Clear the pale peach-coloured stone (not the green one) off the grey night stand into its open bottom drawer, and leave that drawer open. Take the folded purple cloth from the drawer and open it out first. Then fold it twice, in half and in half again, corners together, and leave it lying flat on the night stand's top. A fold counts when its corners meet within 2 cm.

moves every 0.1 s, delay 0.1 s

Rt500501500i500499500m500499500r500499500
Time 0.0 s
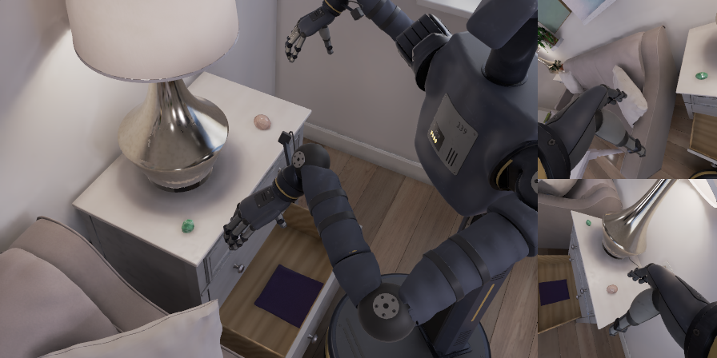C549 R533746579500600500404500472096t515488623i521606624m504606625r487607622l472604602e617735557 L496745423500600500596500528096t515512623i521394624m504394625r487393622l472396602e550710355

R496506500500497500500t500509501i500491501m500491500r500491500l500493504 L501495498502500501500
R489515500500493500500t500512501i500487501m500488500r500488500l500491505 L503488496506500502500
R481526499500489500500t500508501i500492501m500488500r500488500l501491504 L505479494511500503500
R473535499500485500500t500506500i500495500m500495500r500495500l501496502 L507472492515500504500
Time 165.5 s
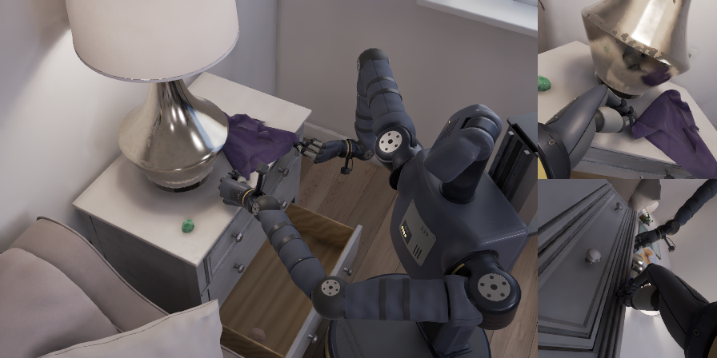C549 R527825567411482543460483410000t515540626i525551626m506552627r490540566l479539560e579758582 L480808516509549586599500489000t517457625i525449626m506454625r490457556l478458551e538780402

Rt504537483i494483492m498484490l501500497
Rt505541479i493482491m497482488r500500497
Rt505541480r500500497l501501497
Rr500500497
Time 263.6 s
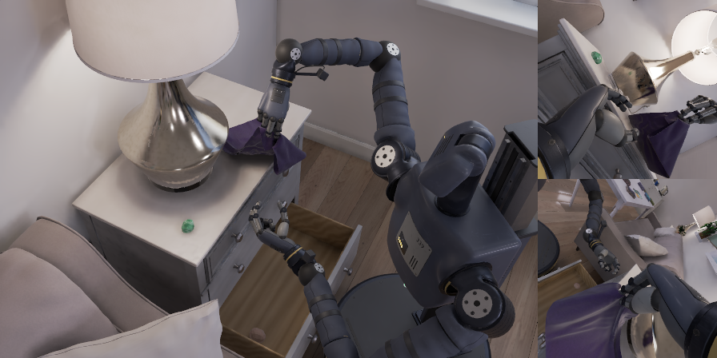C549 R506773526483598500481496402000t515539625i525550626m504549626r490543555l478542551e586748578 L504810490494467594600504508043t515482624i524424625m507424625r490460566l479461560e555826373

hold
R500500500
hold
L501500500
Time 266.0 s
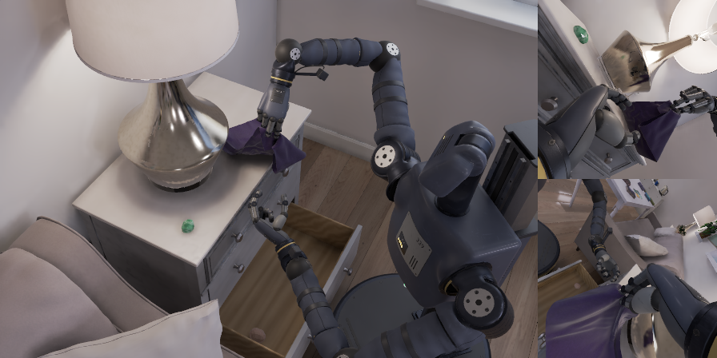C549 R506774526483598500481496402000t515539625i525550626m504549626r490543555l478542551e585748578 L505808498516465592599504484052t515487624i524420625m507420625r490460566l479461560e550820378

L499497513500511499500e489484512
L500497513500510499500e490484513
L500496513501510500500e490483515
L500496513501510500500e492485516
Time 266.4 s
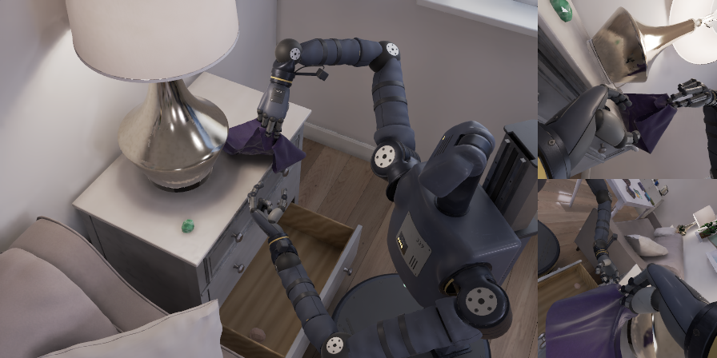C549 R506774526483598500481496402000t515539625i525550626m504549626r490543555l478542551e585748578 L505807504530463588595503468052t515487624i524420625m507420625r490460566l479461560e545812383

L503495517500508499500e496493517
L506493520500506499500e499500518
L508491519e502506515
L508492517e505511512
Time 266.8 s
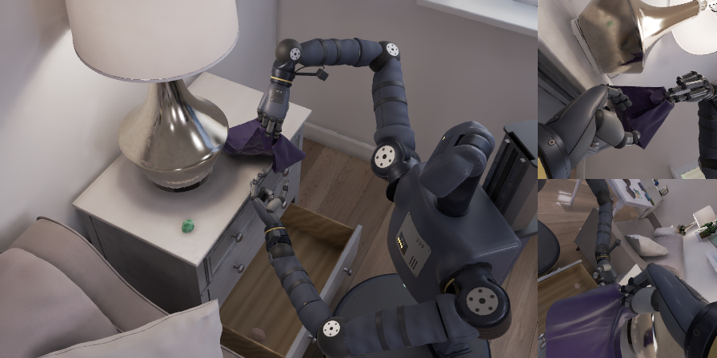C549 R506774526483598500481496402000t515539625i525550626m504549626r490543555l478542551e585749578 L507804512540463584591503458052t515487624i524420625m507420625r490460566l479461560e543808391

L507493515e505511511
L506494513e504507510
L503496508
hold
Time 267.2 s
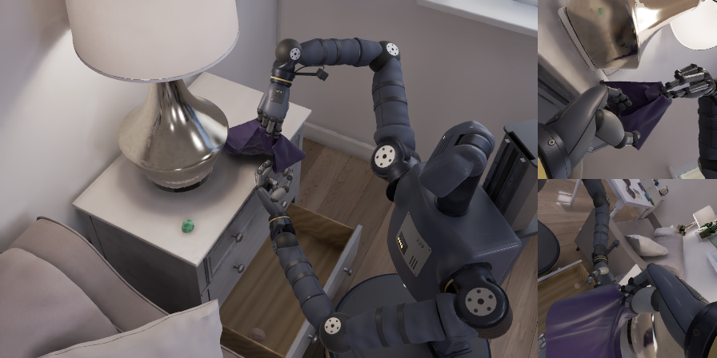C549 R506774526483599500481496402000t515539625i525550626m504549626r490543555l478542551e585748578 L510801518540463584591503458052t515487624i524420625m507420625r490460566l479461560e544812396

hold
hold
Lt500494500i500505500m500505500
hold
Lt500494500i500505500m500505500
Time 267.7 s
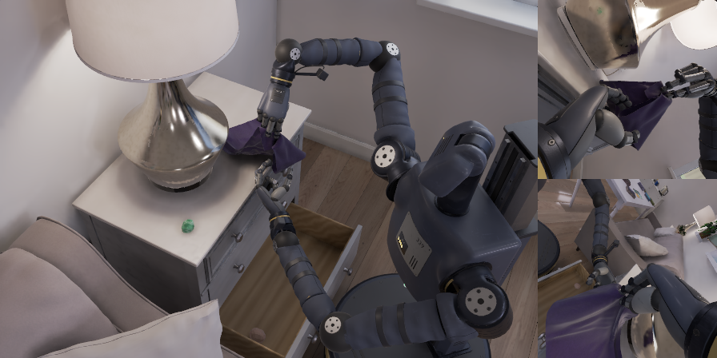C549 R506774526483598500481496402000t515539625i525550626m504549626r490543555l478542551e585748578 L510801518540463584591502458046t515484624i524423625m507423625r490460566l479461560e545812397

Lt500496500i500505500m500505500
Lt500496500i500505500m500505500
Li500505500m500505500
Lt500497500i500505500m500505500
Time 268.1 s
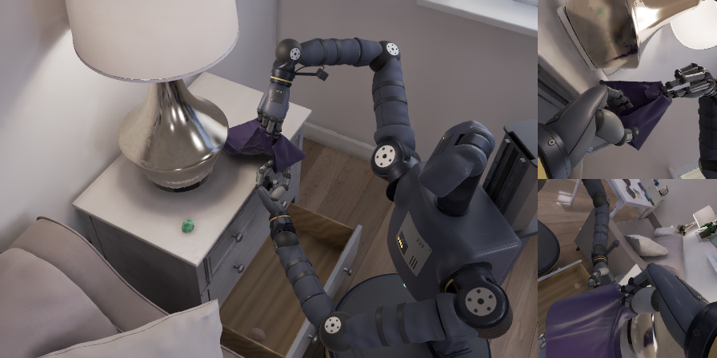C549 R506774526483598500481496402000t515539625i525550626m504549626r490543555l478542551e585748578 L510801518540463584591502458035t515479624i524429625m507429625r490460566l479461560e545812397

Lt500496500i500505500m500505500
Lt500496500i500505500m500505500
Lt500496500i500505500m500505500
Lt500496500i500505500m500505500
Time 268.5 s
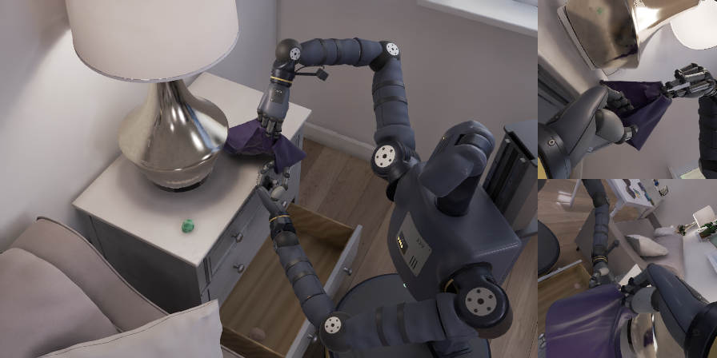C549 R506774526483598500481496402000t515539625i525550626m504549626r490543555l478542551e585748578 L510801518540463584591502458024t515474624i524435625m507435625r490460566l479461560e545812397

Lt500496500i500505500m500505500
Lt500496500i500505500m500506500
Lt500496500i500505500m500506500
Lt500496500i500505500m500506500
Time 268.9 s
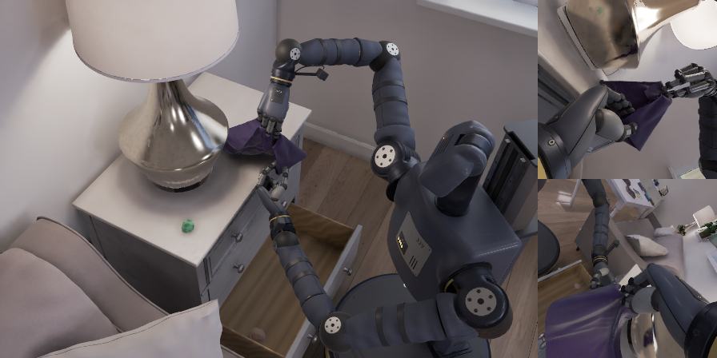C549 R506774526483598500481496402000t515539625i525550626m504549626r490543555l478542551e585748578 L510801518540463584591502458013t516470624i524441625m507442626r490460566l479461560e545812397

Lt499495500i500505500m500506500
Lt499495500i500505500m500506500
Lt500495500i500506500m500506500
Lt500495500i500506499m500505499
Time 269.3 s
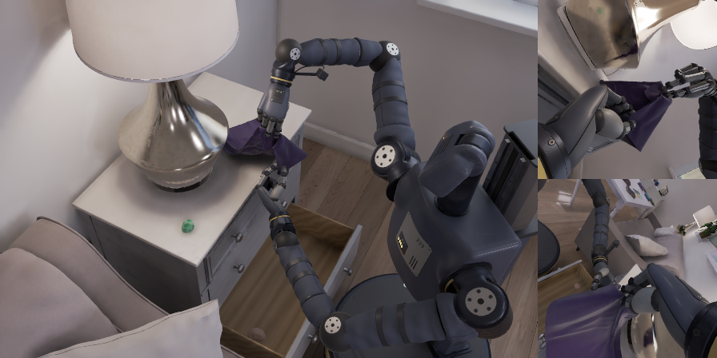C549 R506774526483598500481496402000t515539625i525550626m504549626r490543555l478542551e585748578 L510801518540463584591502458001t515464624i524447626m507450626r490460566l479461560e545812397

Lt500494500i499505499
Lt500493499
Lt501491498i498503499m499505498l500500499
Lt502478492i497510496m498512494r500499498l500500498
Lt504467485i495516493m497517490r500500497l501500497
Lt505463481i494517492m497519488r500500497
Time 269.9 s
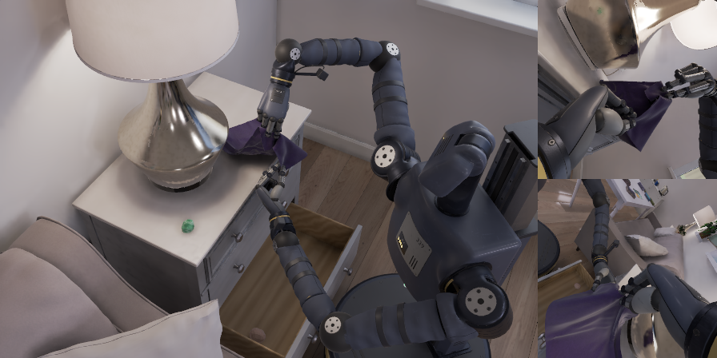C549 R506774526483598500481496402000t515539625i525550626m504549626r490543555l478542551e585748578 L510801518540463584591502458000t515463625i524451625m507451627r490460565l479461559e545812397

Lr500500497l501499497
Lr500500497
Lr500500497l500500498
Lt505463481r500500497l500500498
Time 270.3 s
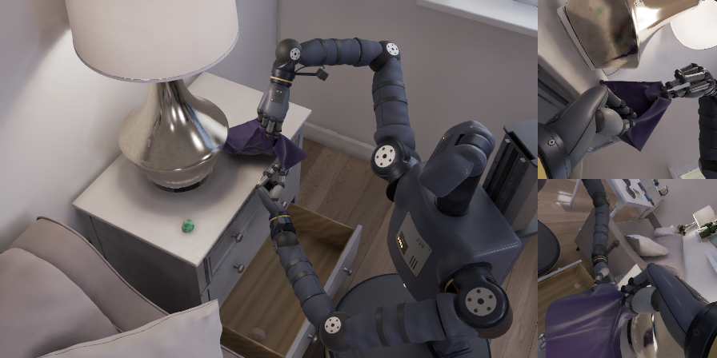C549 R506774526483598500481496402000t515539625i525550626m504549626r490543555l478542551e585748578 L510801518540463584591502458000t514462625i524452625m507451626r490460561l479460556e545812397

Ll500500498
Lr500499497l500499498
R500499500500501500500 L501498499l500499498
R500498502500502500500 L501496499
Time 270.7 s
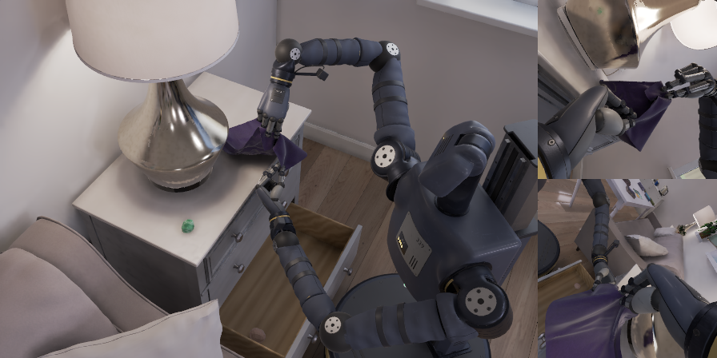C549 R506774526483598500481496402000t515539625i525550626m504549626r490543555l478542551e585748578 L510801518540463584591502458000t514462625i524452625m507451626r490459558l479460553e545812397

R499495504499505500500 L501492498499501501500r499499499l500499499
R498492505499508500500 L500487498497501501500l500499499
R497490507499510500500 L500482497497501501500r500499499
R496487510499513500500 L500476497496501501500r500498499
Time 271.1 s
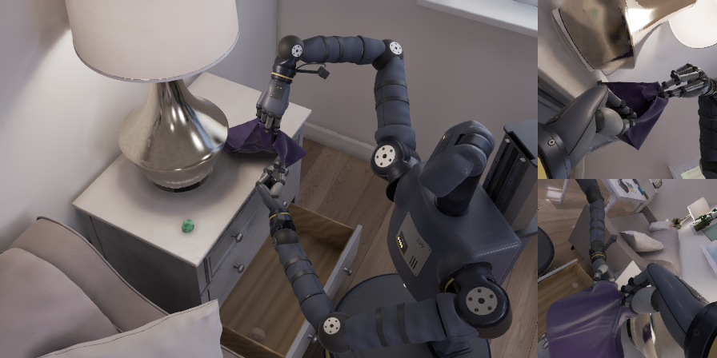C549 R505771528483599500472495404000t515539625i525550626m504549626r490543555l478542551e587747578 L510797518541465584590502457000t514462625i524452625m507451626r490458556l478459551e543810395

R495485512498515500500i496492497 L500473497495501501500
R495484511498516500500e509490495 L500470498496501501500
R495484511499516499500 L499469498496502501500
R494483512499515499500 L498468499496502501500
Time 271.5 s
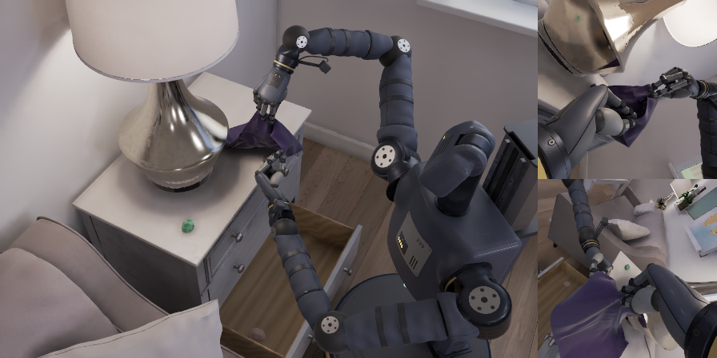C549 R503765533484599501451493413000t515539625i524551626m504549626r490543555l478542551e592742576 L510785517543471586589500455000t514462625i524452625m507451627r490457556l478458551e540801391

R494483512498515500500 L498467499495501501500
R494483512498515500500 L499466499495500502500
R494481513499515500500 L498464499496498502500
R493480513499514500500 L497462501496496502500
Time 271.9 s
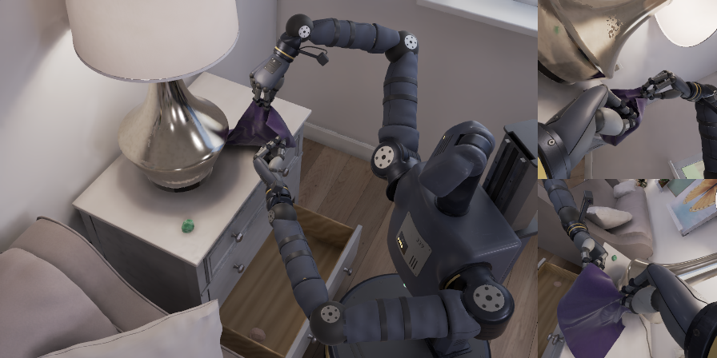C549 R500757539485599502432491427000t515539625i524551626m504549626r490543555l478542551e595736572 L510771516544479587589499455000t514462625i524452625m507451626r490457556l478458551e537786389

R493480513499513499500 L496460502495494502500
R492480514499513499500 L496458504495494502500
R491479513499513500500 L494458505495494503500
R491479513499513500500 L492458505495494503500
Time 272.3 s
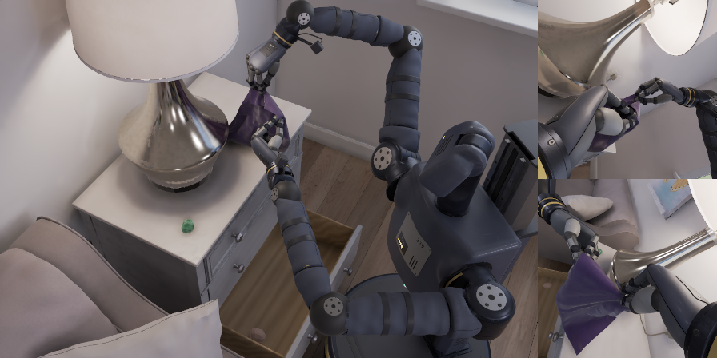C549 R497748545487599503418491443000t515539625i524551626m504549626r490543555l478542551e596729567 L507753518538487592592499462000t514462625i524452625m507451626r490457556l478458551e536776390

R490479512499514499500 L491460505495493503500e504462508
R488479510498514499500 L489461505496492503500e506465509
R485479508497513499500 L485463505496491504500e508464512
R482479508496513499500 L481465504496491504500e511460514
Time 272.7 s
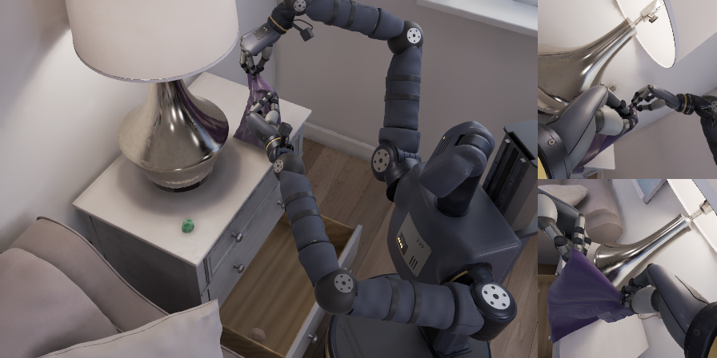C549 R492739550489599503408491461000t515539625i524551626m504549626r490543555l478542551e593721561 L502736520528495596596501472000t514462625i524452625m507451626r490457556l478458551e538760394

R481482506496512499500 L481469504496492504500e514460515
R482484504497510499500t502521492i497490496m501490495 L482474504497494503500i494517492e515465516
R486488503498508500500t502519493i498491496 L485480502498495502500e512476514
R491492501499506500500 L490486501498496502500e507488510
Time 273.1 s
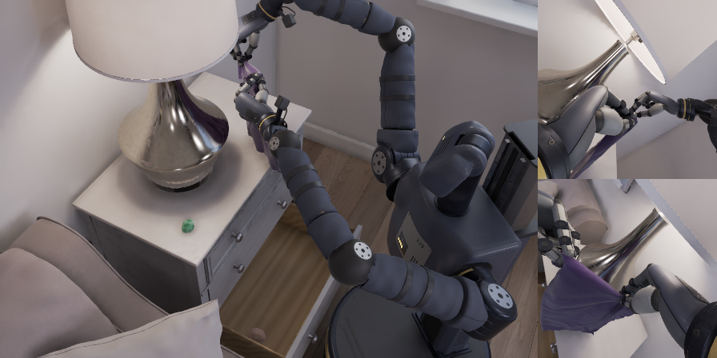C549 R484731552491600499403491478000t515539625i523551626m503548626r490543555l478542551e585714555 L494724523518502598598506482000t514462625i524452625m507452626r490457556l478458551e544742400

R495496500499503500500 L494493500e502496506
R498498500
L499499500
hold
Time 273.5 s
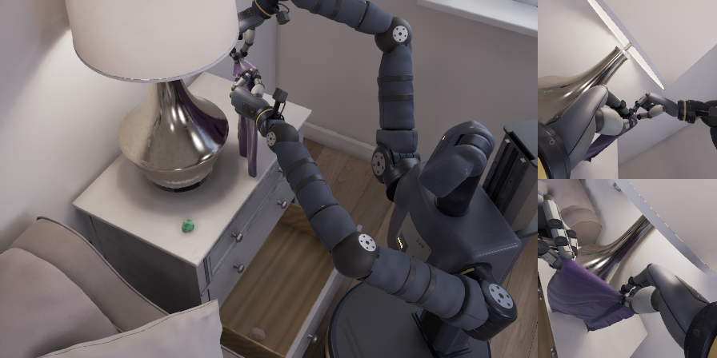C549 R482729553491600498402491482000t515540625i525551626m503547626r490543555l478542551e582713553 L492721523515503599599506485000t514462625i524452625m507452626r490457556l478458551e546739403

hold
hold
hold
L499499499
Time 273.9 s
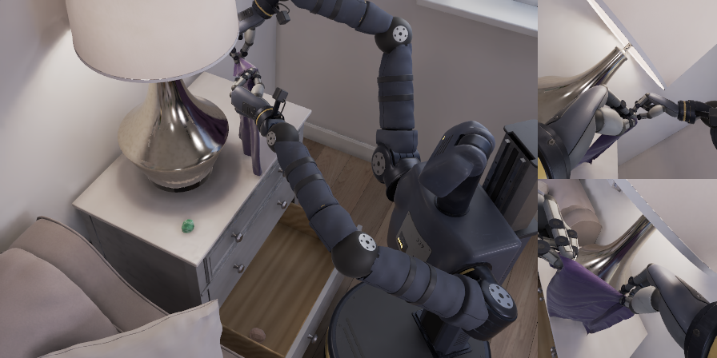C549 R482729553491600498402491482000t515540625i525551626m503547626r490543555l478542551e582713553 L492721523515503599599506485000t514462625i524452625m507452626r490457556l478458551e546739403

hold
hold
L500500499
hold
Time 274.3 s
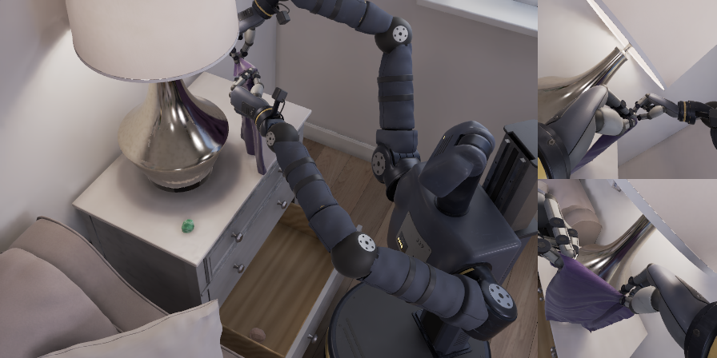C549 R482729553491600498402491482000t515540625i525551626m503547626r490543555l478542551e583713553 L492721523515503599599507485000t514462625i524452625m507452626r490457556l478458551e545740403

hold
hold
hold
hold
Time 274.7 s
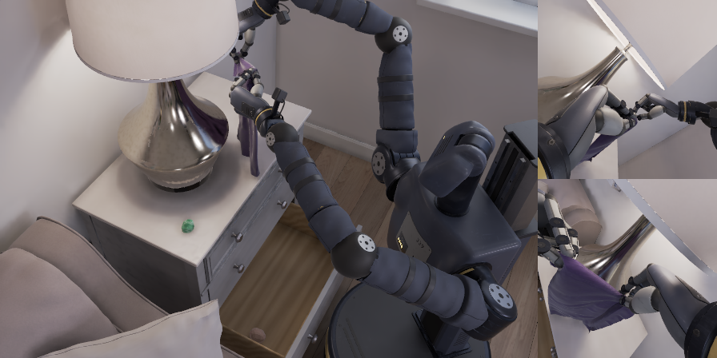C549 R482729553491600498402491482000t515540625i525551626m503547626r490543555l478542551e583713553 L492721523515503599599507485000t514462625i524452625m507452626r490457556l478458551e545740403

hold
hold
hold
hold
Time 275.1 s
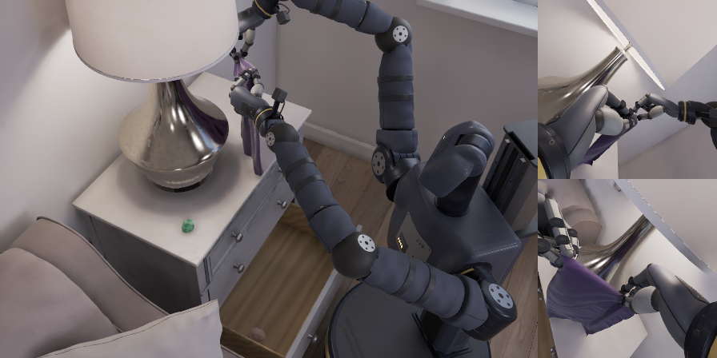C549 R482729553491600498402491482000t515540625i525551626m503547626r490543555l478542551e583713553 L492721523515503599599507485000t514462625i524452625m507452626r490457556l478458551e545740403

hold
hold
hold
hold
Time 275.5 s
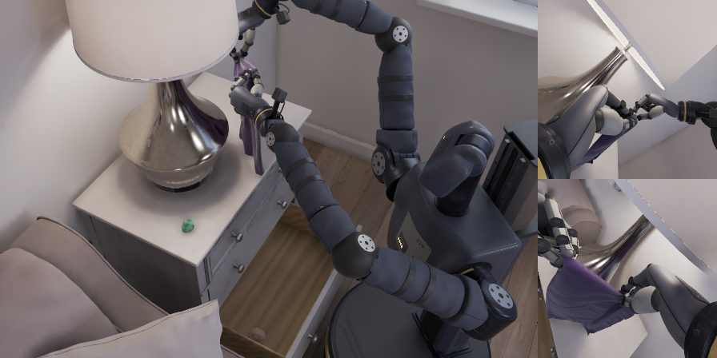C549 R482729553491600498402491482000t515540625i525551626m503547626r490543555l478542551e583713553 L492721523515503599599507485000t514462625i524452625m507452626r490457556l478458551e545740403

hold
hold
hold
hold
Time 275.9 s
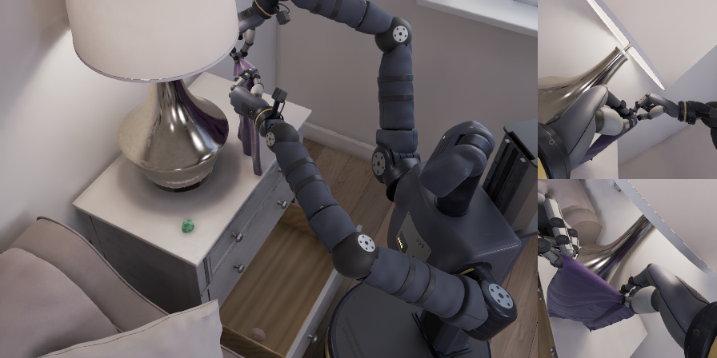C549 R482729553491600498402491482000t515540625i525551626m503547626r490543555l478542551e583713553 L492721523515503599599507485000t514462625i524452625m507452626r490457556l478458551e545740403

hold
hold
hold
hold
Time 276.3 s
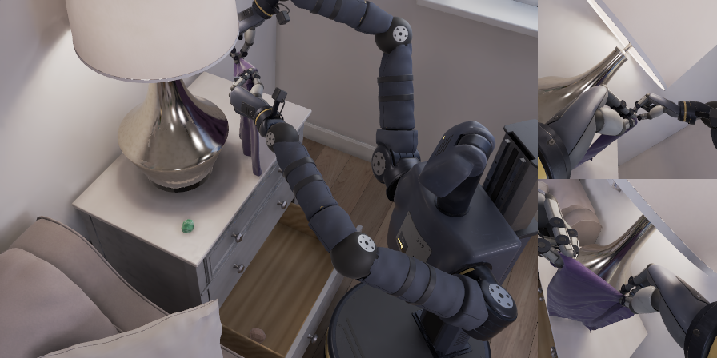C549 R482729553491600498402491482000t515540625i525551626m503547626r490543555l478542551e583713553 L492721523515503599599507485000t514462625i524452625m507452626r490457556l478458551e545740403

hold
hold
hold
hold
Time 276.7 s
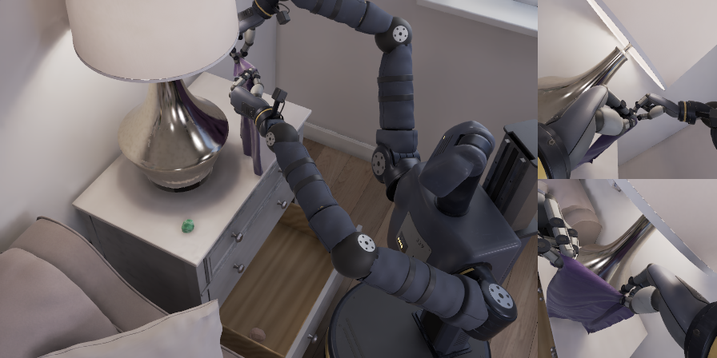C549 R482729553491600498402491482000t515540625i525551626m503547626r490543555l478542551e583713553 L492721523515503599599507485000t514462625i524452625m507452626r490457556l478458551e545740403

hold
hold
hold
hold
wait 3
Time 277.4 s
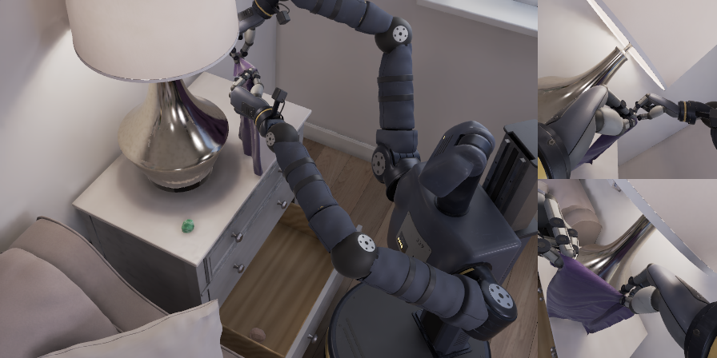C549 R482729553491600498402491482000t515540625i525551626m503547626r490543555l478542551e583713553 L492721523515503599599507485000t514462625i524452625m507452626r490457556l478458551e545740403

hold
hold
hold
hold
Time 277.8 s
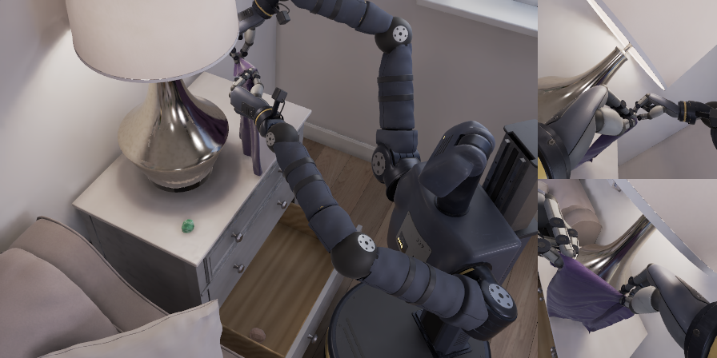C549 R482729553491600498402491482000t515540625i525551626m503547626r490543555l478542551e583713553 L492721523515503599599507485000t514462625i524452625m507452626r490457556l478458551e545740403

hold
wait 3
R500501500e501499503 Le502493499
Re503496504 Le502489498
R501500500e504493504 L501500500e499492497
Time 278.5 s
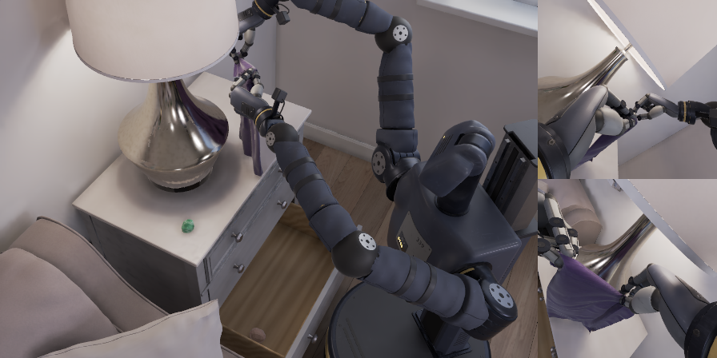C549 R482729553491600498402491482000t515540625i525551626m503547626r490543555l478542551e583713554 L492721523515503599599506485000t514462625i524452625m507452626r490457556l478458551e546739403

Re504491504 Le495498496
Re504489505 L500501499e491503496
Re505488505 Le490506495
R500501500e505487506 Le490506496
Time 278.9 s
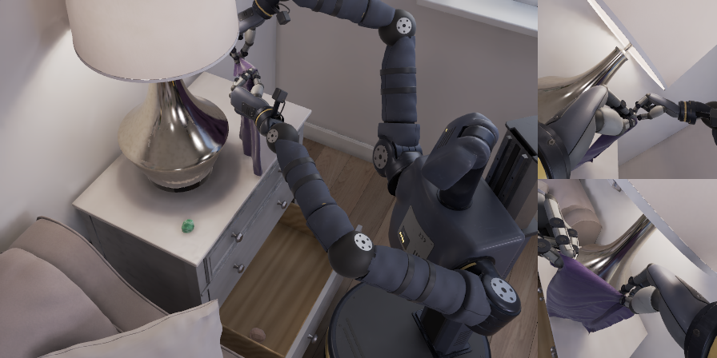C549 R482729553491600498402491482000t515540625i525551626m503547626r490543555l478542551e584709555 L492721523515503599599506485000t514462625i524452625m507452626r490457556l478458551e544737402

Re505485506 Le491506497
Re505484505 Le492505497
Re504485505 Le493504498
Re504485505 Le494504498
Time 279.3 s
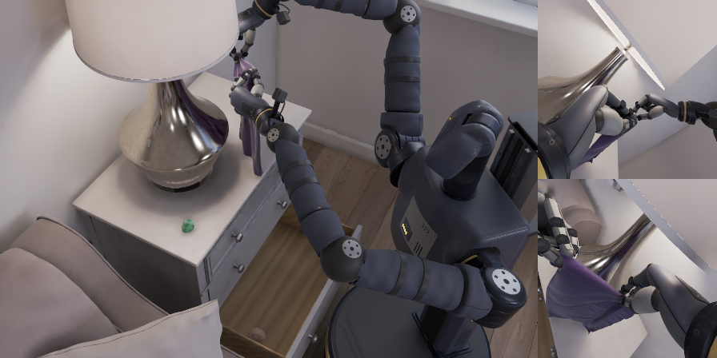C549 R482730553491600498402491482000t516540625i525551626m503547626r490543555l478542551e587702558 L492721523515503599599507485000t514462625i524452625m507452626r490457556l478458551e540739400

Re503485505 Le495503498
Re503485505 Le496502499
Re502485504 Le497501499
Re502487503 Le498500499
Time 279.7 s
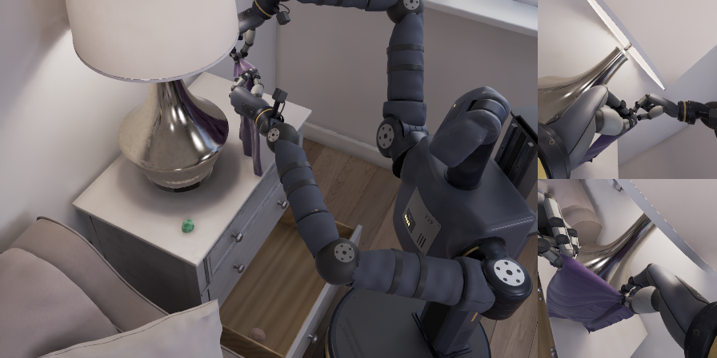C549 R482730553491600498402491482000t516540625i525551626m503547626r490543555l478542551e588696560 L492721523515503599599507485000t514462625i524452625m507452626r490457556l478458551e537741399

R500499500e501489502 Le499500499
Re501492502 L500499499e499500500
Re501494502 Le499499500
hold
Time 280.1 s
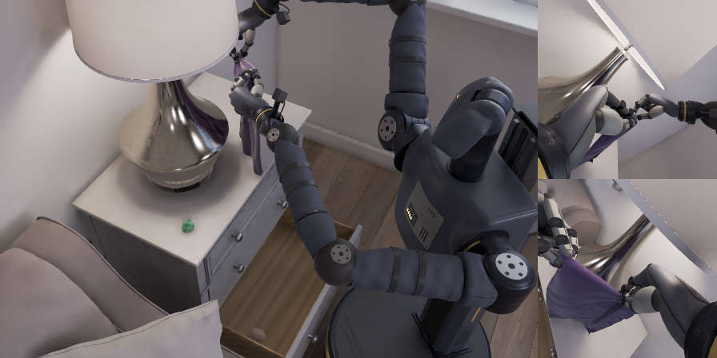C549 R482729553491600498402491482000t516540625i525551626m503547626r490543555l478542551e589691561 L492721523515503599599507485000t514462625i524452625m507452626r490457556l478458551e537741399

hold
hold
hold
hold
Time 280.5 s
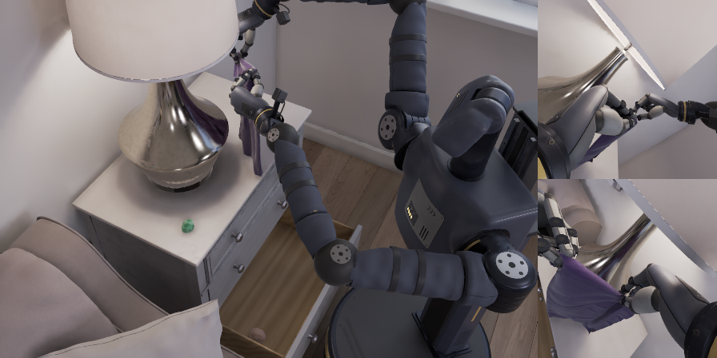C549 R482730553491600498402491482000t516540625i525551626m503547626r490543555l478542551e589690561 L492721523515503599599507485000t514462625i524452625m507452626r490457556l478458551e537741399

hold
hold
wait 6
R499499500500499501500 L499499500
R497500500499498503500 L496499500e501495499
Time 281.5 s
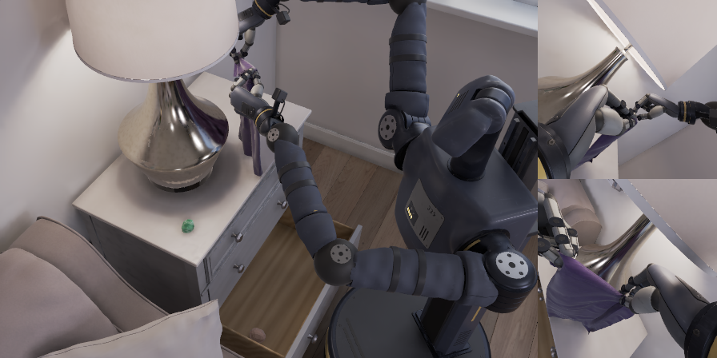C549 R482729553491600498402491482000t516540625i525551626m503547626r490543555l478542551e589690561 L492721523515503599599507485000t514462625i524452625m507452626r490457556l478458551e537741399

R494500500498496505500 L493500499500499501500e500492502
R492501500498494507500 L491500499e501491501
R489501500497492510500 L487500499500499500500e501492504
R487501500496491511500 L485499499e501492506
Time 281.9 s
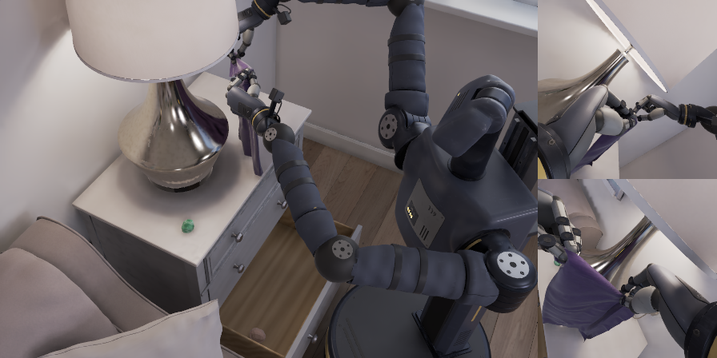C549 R479729553484599495404483476000t516540625i525551626m503547626r490543555l478542551e588694565 L489721522514504599599507486000t514462625i524452625m507452626r490457556l478458551e537738400

R486502500496491511500 L484500499500498500500e501492507
R487502500496491511500 L484500499501498501500e502492506
R488501499497491511500 L486500499e502493507
R490501499497493509500 L489500499500499500500e502494505
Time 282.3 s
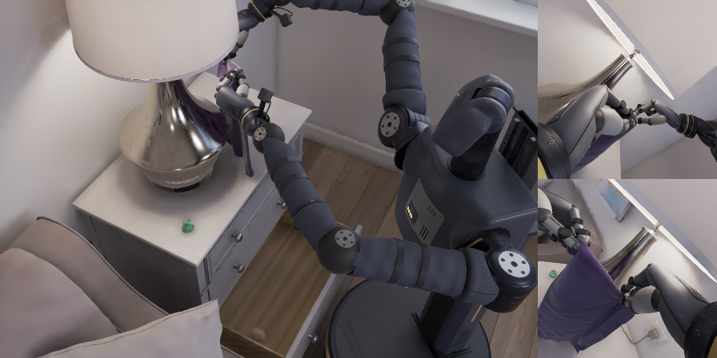C549 R473730552469594486413466465000t516540625i525551626m503547626r490543555l478542551e586707573 L482721522512503599599508488000t514462625i524452625m507452626r490457556l478458551e538734402

R493501500498495506500 L493499499e501496504
R496500500499497503500 L495499499e501498503
Le501498501
R500500499500500501500
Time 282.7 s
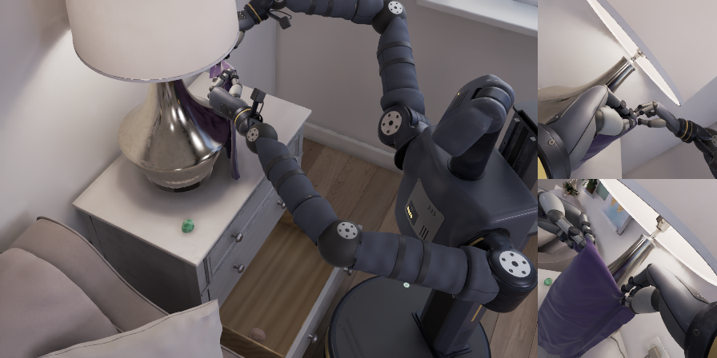C549 R469730552461590481420457459000t516540625i525551626m503547626r490543555l478542551e583715577 L478721522511503599599508489000t514462625i524452625m507452626r490457556l478458551e538732405

hold
hold
hold
hold
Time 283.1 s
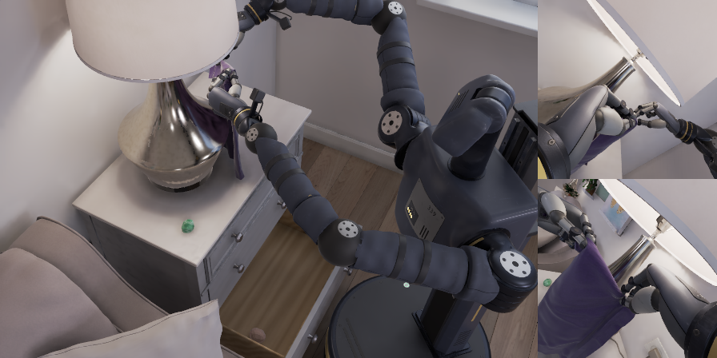C549 R469730552461590480420456459000t516540625i525551626m503547626r490543555l478542551e583715577 L478721522511503599599508489000t514462625i524452625m507452626r490457556l478458551e538731405

hold
hold
hold
hold
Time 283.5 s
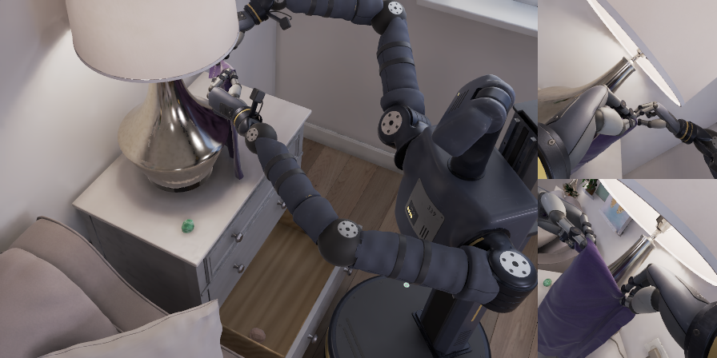C549 R469730552461590480420456459000t516540625i525551626m503547626r490543555l478542551e583715577 L478721522511503599599508489000t514462625i524452625m507452626r490457556l478458551e538732405

hold
hold
hold
hold
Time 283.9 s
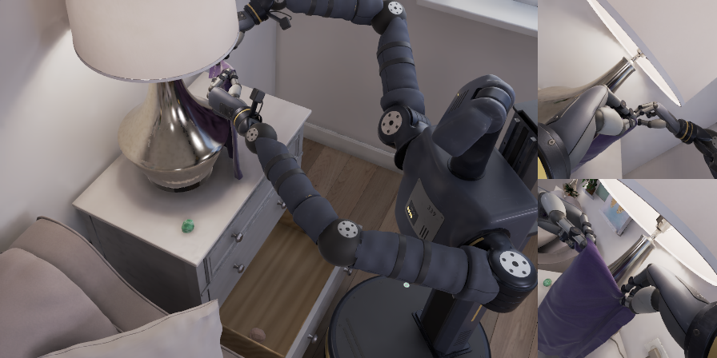C549 R469730552461590480420456459000t516540625i525551626m503547626r490543555l478542551e583715577 L478721522511503599599508489000t514462625i524452625m507452626r490457556l478458551e538732405

hold
hold
hold
hold
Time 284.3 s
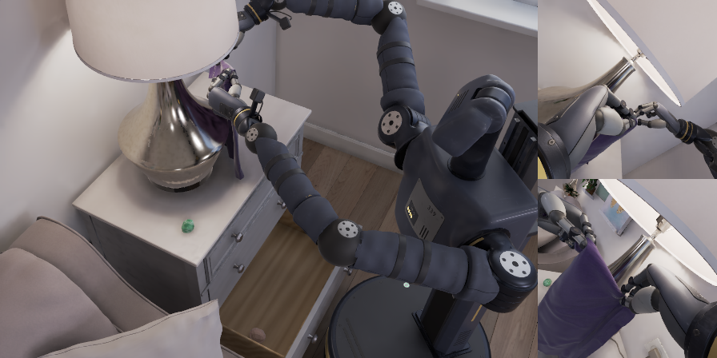C549 R469730552461590480420456459000t516540625i525551626m503547626r490543555l478542551e583715577 L478721522511503599599508489000t514462625i524452625m507452626r490457556l478458551e538732405

hold
hold
hold
hold
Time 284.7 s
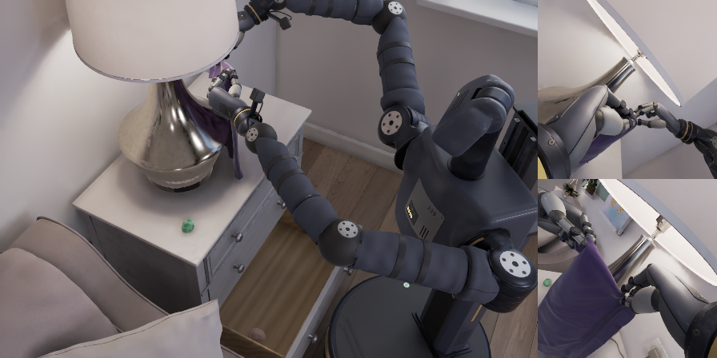C549 R469730552461590480420456459000t516540625i525551626m503547626r490543555l478542551e583715577 L478721522511503599599508489000t514462625i524452625m507452626r490457556l478458551e538731405

hold
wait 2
R501501500 L501500499
R502503500500500499500 L502500500
R503507501 L504501501
